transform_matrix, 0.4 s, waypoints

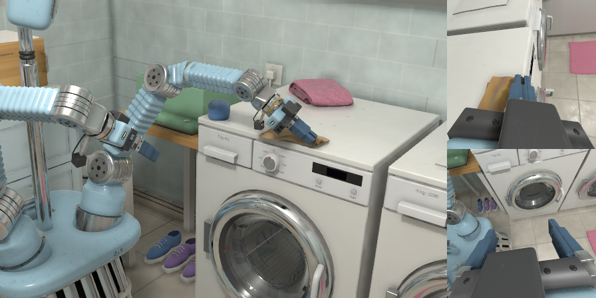R 470 -61 77, 0 77 -64, 100 0 0, 94. L 683 391 32, 77 26 -58, 3 -92 -38, 4. Camera 1328 -876 545, -56 75 -37, 80 61 3
right matrix: -0.004 1.000 -0.001 0.470 0.639 0.003 0.769 -0.061 0.769 0.002 -0.639 0.077; gripper: 0.094
left matrix: 0.638 0.030 0.770 0.683 -0.274 -0.925 0.264 0.391 0.720 -0.379 -0.582 0.032; gripper: 0.004

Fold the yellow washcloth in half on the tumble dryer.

right matrix: -0.004 1.000 -0.011 0.470 0.638 0.011 0.770 -0.061 0.770 -0.004 -0.638 0.077
left matrix: 0.649 0.025 0.760 0.683 -0.473 -0.770 0.429 0.385 0.596 -0.638 -0.488 0.027; gripper: 0.000
